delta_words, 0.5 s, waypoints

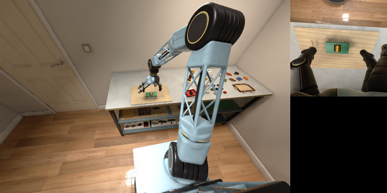R 66 660 676, -2 100 0, -99 -2 -12, 140, tips 0 -83 176, 30 124 157, 0 81 178, -30 124 157. Camera 804, 0 75 67, 100 0 0

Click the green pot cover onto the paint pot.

done
